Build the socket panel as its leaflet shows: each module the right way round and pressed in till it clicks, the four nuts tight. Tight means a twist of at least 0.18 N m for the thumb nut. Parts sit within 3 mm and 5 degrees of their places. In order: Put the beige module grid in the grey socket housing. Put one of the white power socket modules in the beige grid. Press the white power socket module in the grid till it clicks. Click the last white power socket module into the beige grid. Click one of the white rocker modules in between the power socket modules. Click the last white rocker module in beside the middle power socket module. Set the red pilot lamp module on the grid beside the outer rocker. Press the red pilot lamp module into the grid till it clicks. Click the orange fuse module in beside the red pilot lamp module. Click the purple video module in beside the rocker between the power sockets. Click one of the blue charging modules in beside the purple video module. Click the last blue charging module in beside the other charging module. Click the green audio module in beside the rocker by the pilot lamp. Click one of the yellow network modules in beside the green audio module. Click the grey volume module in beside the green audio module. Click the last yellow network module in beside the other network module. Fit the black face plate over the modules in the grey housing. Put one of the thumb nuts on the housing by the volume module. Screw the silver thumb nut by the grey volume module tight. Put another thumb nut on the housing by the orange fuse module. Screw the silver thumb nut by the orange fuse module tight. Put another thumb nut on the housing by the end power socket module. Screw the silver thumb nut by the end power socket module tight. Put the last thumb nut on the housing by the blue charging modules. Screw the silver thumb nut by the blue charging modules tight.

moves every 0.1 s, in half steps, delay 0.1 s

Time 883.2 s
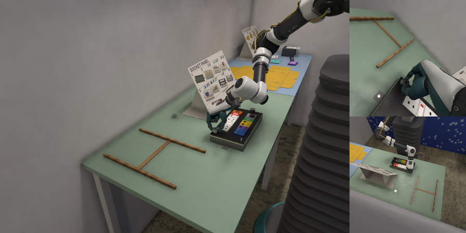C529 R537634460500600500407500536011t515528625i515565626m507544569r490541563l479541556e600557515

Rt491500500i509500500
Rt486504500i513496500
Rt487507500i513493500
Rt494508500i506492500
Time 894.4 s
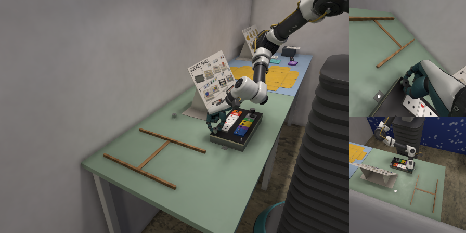C529 R537634460500600500407500536008t509531625i521562626m507544569r490541563l479541556e601558515

Ri499485495
Rt502498500i499502500
Rt500495500i499505500
Rt498495500i501505500
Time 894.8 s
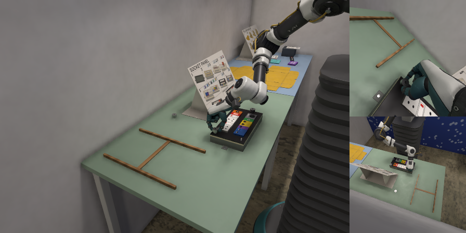C529 R537634460500600500407500536010t515529624i516563626m507544569r490541563l479541556e601558515

Rt494498500i506502500
Rt488503500i511498500
Rt486507500i513494500
Rt490508499i509492499
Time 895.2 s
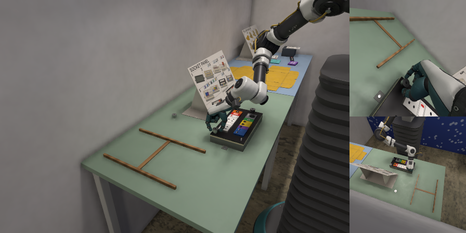C529 R537634460500600500407500536015t509525625i522567626m507544569r490541563l479541556e601558515

Rt499510499i502490498
Rt508513499i495487497
Rt512514498i492484496
Rt513508499i493487496
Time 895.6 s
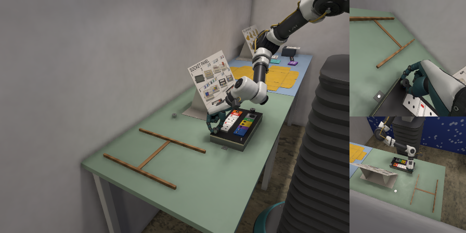C529 R537634460500600500407500536001t502536624i530559625m507544569r490541563l479541556e601558515

hold
Rt512508498i493488495
Rt512509497i492487494
Rt513510496
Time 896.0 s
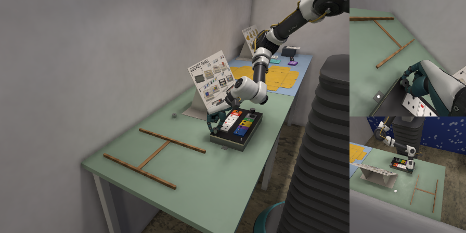C529 R536634460499600500407500536002t505535624i528559626m507544569r490541563l479541556e600557515

Ri494486494
Rt512513495
Ri496485494
Rt510515495
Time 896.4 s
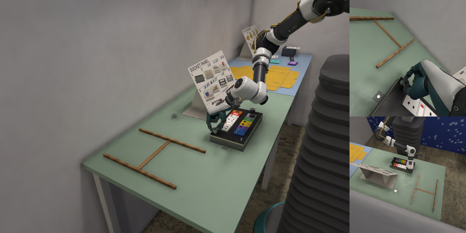C529 R537634460499600500407500536007t510531624i519562626m507544569r490541563l479541556e601558515

Rt503498500i497501500
Rt502495500i500504500
Rt501494500i501505500
Rt497496500i505503500
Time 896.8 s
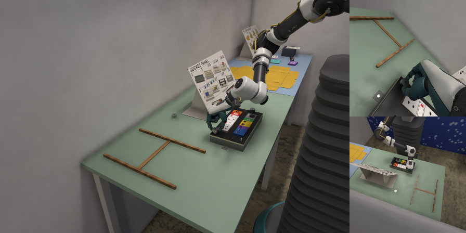C529 R537634460500600500407500536011t514528624i515565626m507544569r490541563l479541556e601558515

Rt490500500i510499500
Rt486505500i513495500
Rt487508500i511493500
Rt495509500i504492499
